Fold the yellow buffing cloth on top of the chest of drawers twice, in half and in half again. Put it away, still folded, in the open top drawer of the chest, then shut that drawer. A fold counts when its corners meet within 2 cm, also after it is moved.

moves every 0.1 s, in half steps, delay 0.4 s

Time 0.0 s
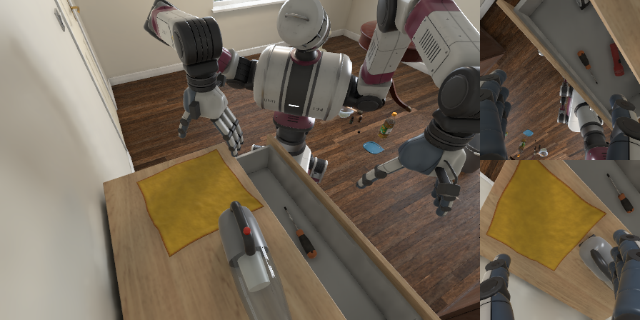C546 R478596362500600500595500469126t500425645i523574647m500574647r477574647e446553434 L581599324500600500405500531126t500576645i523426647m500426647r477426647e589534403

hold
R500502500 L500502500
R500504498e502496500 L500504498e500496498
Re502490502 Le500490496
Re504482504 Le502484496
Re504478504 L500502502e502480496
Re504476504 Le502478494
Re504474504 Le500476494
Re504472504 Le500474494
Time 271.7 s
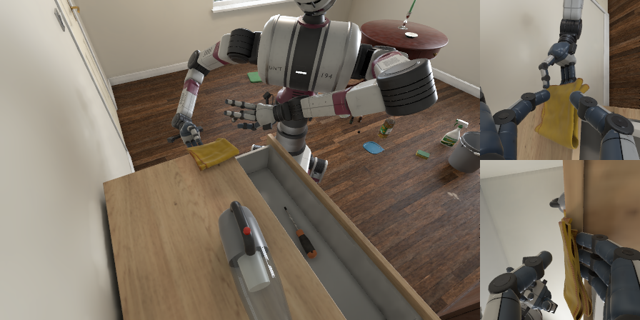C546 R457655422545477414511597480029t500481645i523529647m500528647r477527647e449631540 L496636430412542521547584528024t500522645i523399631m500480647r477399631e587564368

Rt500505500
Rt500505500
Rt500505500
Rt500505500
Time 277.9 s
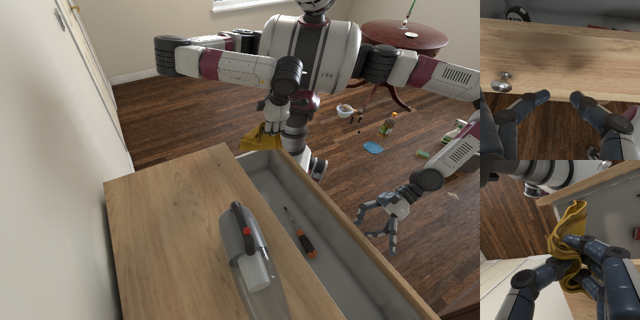C546 R521623410491593537521538410000t500508640i523513644m500525647r477511644e451568416 L598675344427557463455500589024t500522645i523399631m500480647r477399631e689592405

hold
hold
hold
hold
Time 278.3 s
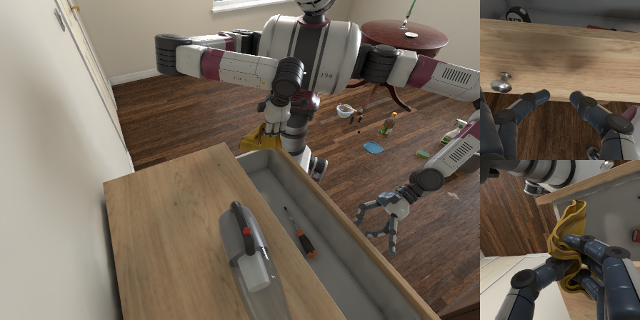C546 R521623410491592537522538410000t500508640i523513644m500525647r477511644e452567415 L598675344427557463455500589024t500522645i523399631m500480647r477399631e689592405

hold
hold
hold
hold
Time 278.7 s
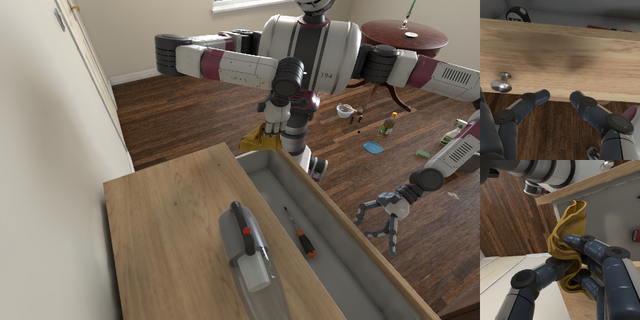C546 R521623410491593537522538410000t500508640i523513644m500525647r477511644e452567415 L598675344427557463455500589024t500522645i523399631m500480647r477399631e689592405

R502518498
R506538498498502500500
R508554498e498530492 L500500500
R506560500498502500500e502534490
R500564504500498500500e500538492
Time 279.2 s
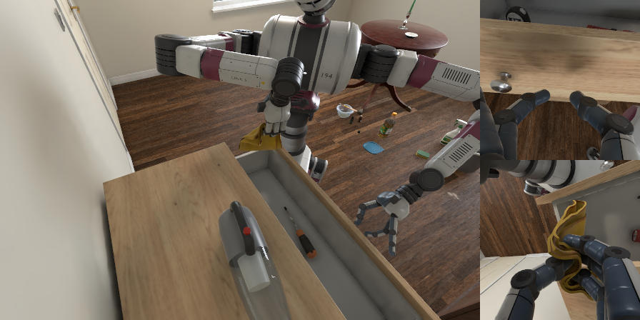C546 R521624409491592537522538410000t500508640i523513644m500525647r477511644e452567415 L598675344427557463455500589024t500522645i523399631m500480647r477399631e689592405

R494564506502494500500e498538494
R490564506504492500500e496538496
R486564505504490500500e500534496
R482562505504488500500e494536500
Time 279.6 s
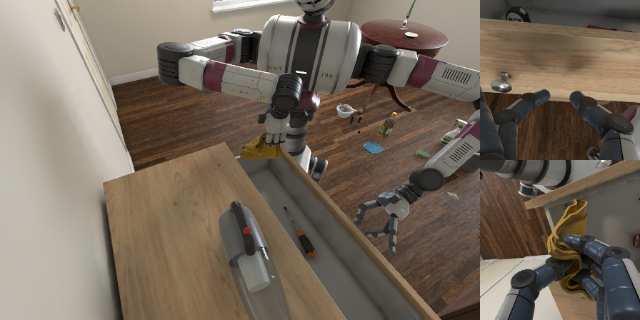C546 R523635409491593536521537410000t500508640i523513644m500525647r477511644e452572414 L598675344427557463455500589024t500522645i523399631m500480647r477399631e689592405

R480562505504486500500e496536500
R476560501504486500500e494534502
R474556499506484500500e500532500
R478554497506484500500e500532500
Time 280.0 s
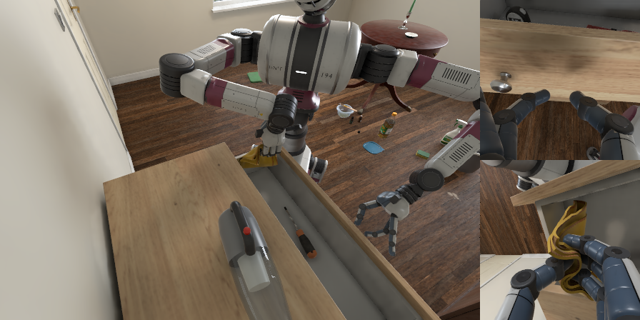C546 R520649411489592538527540412000t500508640i523513644m500525647r477511644e452580412 L598675344427557463455500589024t500522645i523399631m500480647r477399631e689592405

R482554495506488500500e504532498
R488552492506492500500e504530498
R495548488506496498500e508530496
R501544484502498496500e510528496
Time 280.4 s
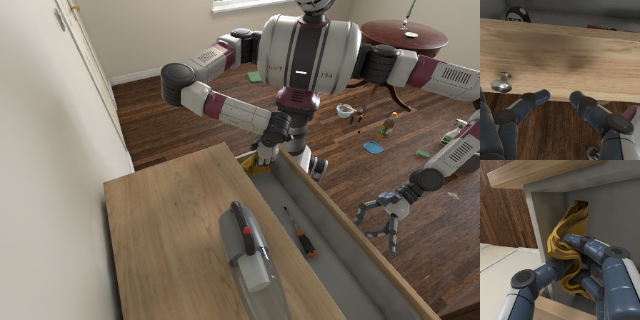C546 R515661411484590541536544418000t500508640i523513644m500525647r477511644e451588413 L598675344427557463455500589024t500522645i523399631m500480647r477399631e689592405

R505544482500498494500e508528498
R509542478496498494500e510524498
R511540476494500492500e508522498
R513536475492502492500e506520500
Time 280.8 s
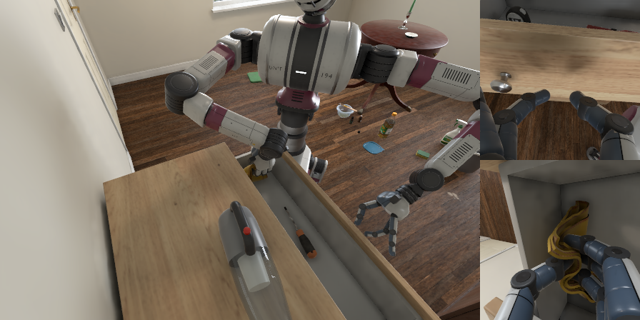C546 R513673408483588544541547422000t500508639i523513644m500525647r477511644e453596412 L598675344427557463455500589024t500522645i523399631m500480647r477399631e689592405

R513534475490502492500e504520500
R515530475486500491500e502516502
R515526477486500491500
R513522477486502491500
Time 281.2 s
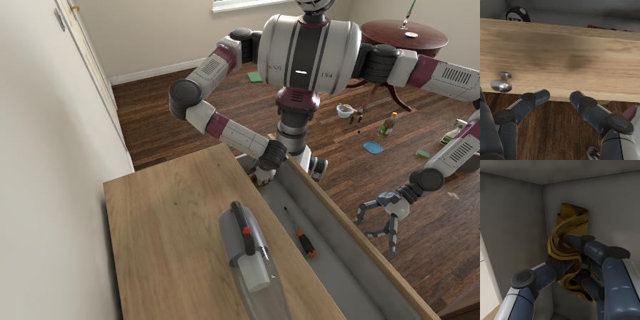C546 R515681404487590542543543421000t500508639i523513644m500525647r477511644e455600412 L598675344427557463455500589024t500522645i523399631m500480647r477399631e689592405

R513522481486502491500
R513518483488502492500
R511514484488502494500
R506508490492500496500
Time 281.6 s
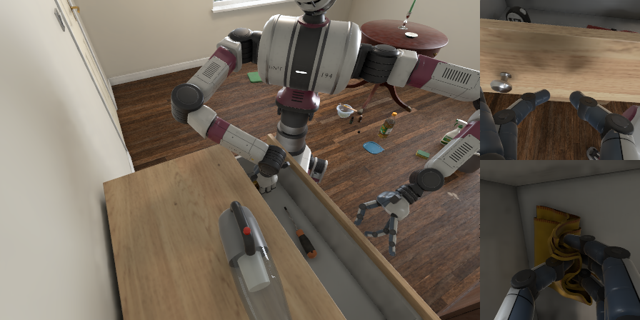C546 R518687399493594534545534417000t500508639i523513644m500525647r477511644e456604412 L598675344427557463455500589024t500522645i523399631m500480647r477399631e689592405

R502502498496500498500
hold
hold
hold
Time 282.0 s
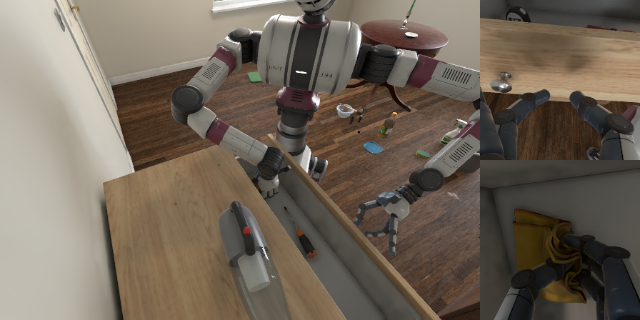C546 R521691395498596526546524414000t500508639i523513644m500525647r477511644e455605412 L598675344427557463455500589024t500522645i523399631m500480647r477399631e689592405

R504498494508502504500
R506494490514504509500
R506494488516504511500
R507494486515504513500
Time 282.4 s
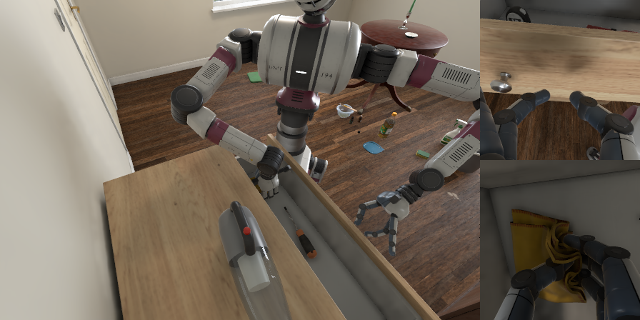C546 R521691395499597526545523414000t500508639i523513644m500525647r477511644e455605412 L598675344427557463455500589024t500522645i523399631m500480647r477399631e689592405

R507496486516504511500
R507498486516506511500e539512486
R507498486516506511500e539514488
R507498484514506511500e539510488
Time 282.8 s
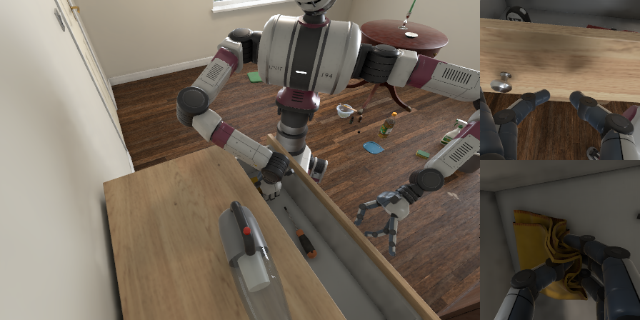C546 R522690393494594535542534416000t500508639i523513644m500525647r477511644e460605410 L598675344427557463455500589024t500522645i523399631m500480647r477399631e689592405

hold
R502500498
hold
hold
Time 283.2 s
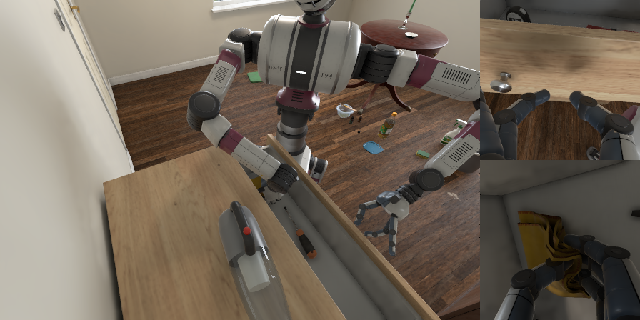C546 R523689390488588546535547419000t500508639i523513644m500525647r477511644e468607406 L598675344427557463455500589024t500522645i523399631m500480647r477399631e689592405

R502500496
R502500494t500496501i500503501m500490498r500504501
R504502492t500476505i500511502m500499499r500513502
R504502490t500462505i500516502m500505499r500518502
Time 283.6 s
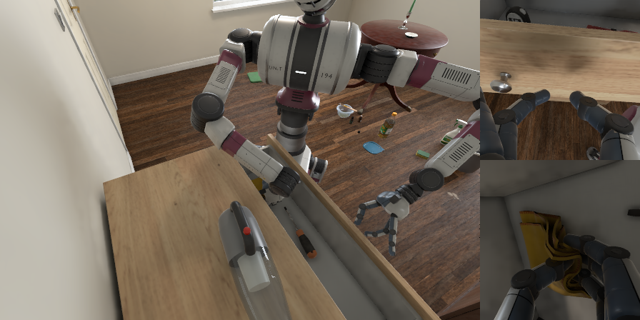C546 R523689389487587547533549419000t500508639i523513644m500525647r477511644e471608405 L598675344427557463455500589024t500522645i523399631m500480647r477399631e689592405

R506502488t500465504i500514502m500508500r500515502
R506502488m500506500r500509501
R506502488
R506502488
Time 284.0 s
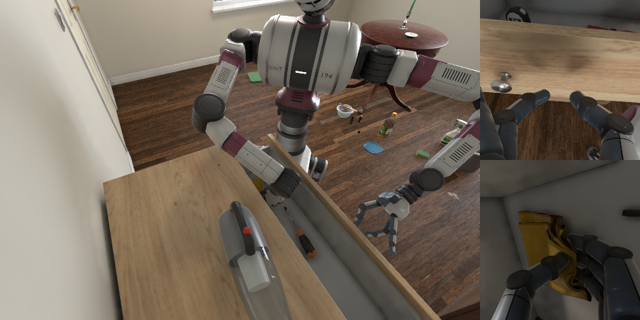C546 R524690388487587547533549419016t500491644i523522646m500524646r477521646e473608405 L598675344427557463455500589024t500522645i523399631m500480647r477399631e689592405

R506502488
R504500488
R505498486
R507498486498498500500
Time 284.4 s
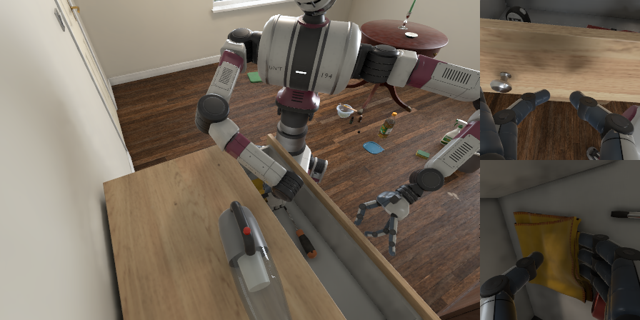C546 R525690385487587547534549419043t500469645i523530647m500530646r477530647e475608404 L598675344427557463455500589024t500522645i523399631m500480647r477399631e689592405

R506498488496498500500
R504496490496498498500
R502494490
R502492492496498498500
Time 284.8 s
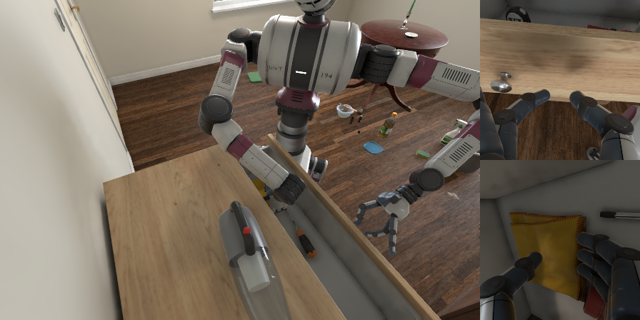C546 R526690383487587547534549419045t500468645i523530647m500530646r477530647e478608403 L598675344427557463455500589024t500522645i523399631m500480647r477399631e689592405

R504488492
R502484494496498500500
R502480494e494494502
R502478496496498498500
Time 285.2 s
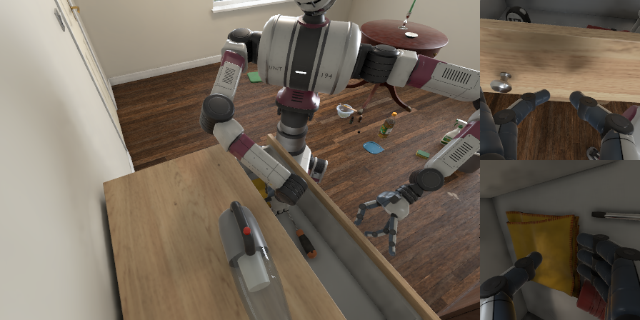C546 R527689380487588545535546419045t500468645i523530647m500530646r477530647e479608403 L598675344427557463455500589024t500522645i523399631m500480647r477399631e689592405

R500476498
R500472498498498498500
R502474498498498500500
R500480500496498500500
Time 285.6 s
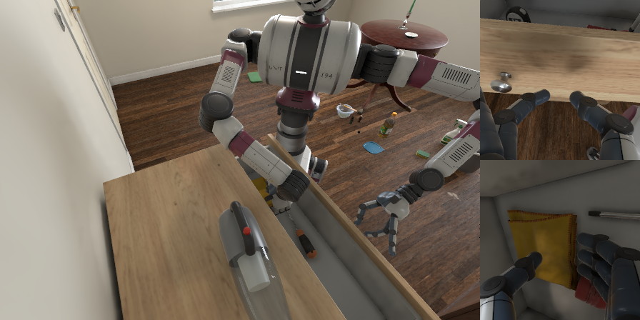C546 R528685379487590542537544418045t500468645i523530647m500530646r477530647e478606403 L598675344427557463455500589024t500522645i523399631m500480647r477399631e689592405

R500488500
hold
hold
hold
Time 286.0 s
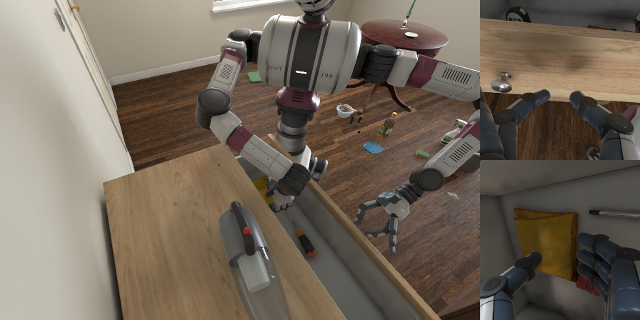C546 R528679379488591540538541417045t500468645i523530647m500530646r477530647e476601402 L598675344427557463455500589024t500522645i523399631m500480647r477399631e689592405

R496508508
R491516516498502498500
R491524524494504494500
R491530528494504492500e461518516
R489534532494504494500e461520518
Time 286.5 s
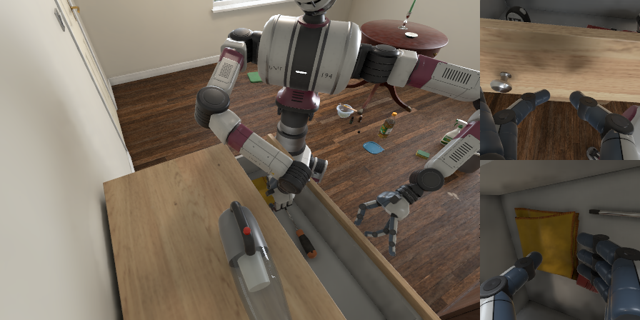C546 R528679379488591539539541417045t500468645i523530647m500530646r477530647e476601402 L598675344427557463455500589024t500522645i523399631m500480647r477399631e689592405

R489534532492502494500e463518518
R491530530494502496500
R491528526496504498500
R493522516
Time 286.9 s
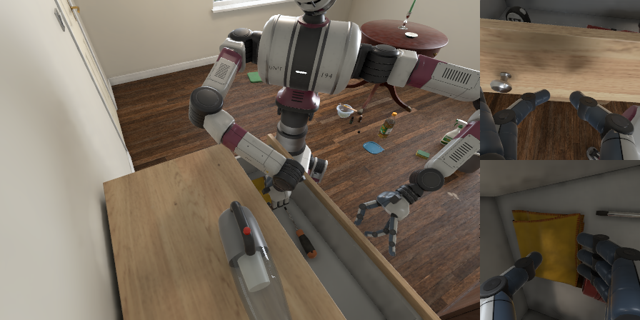C546 R526685384492593536538537415045t500468645i523530647m500530646r477530647e468604406 L598675344427557463455500589024t500522645i523399631m500480647r477399631e689592405

R496518508
R498512502498500502500
R498510500
R496506498498500504500
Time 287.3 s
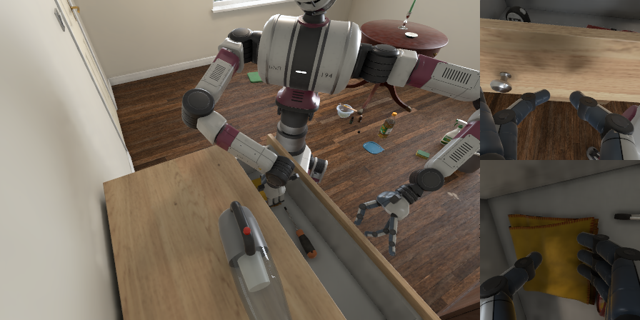C546 R524690389495594533537532413045t500468645i523530647m500530646r477530647e464606408 L598675344427557463455500589024t500522645i523399631m500480647r477399631e689592405

hold
R496500496498500504500
R494500496498500504500r500501500
R494500494498500504500
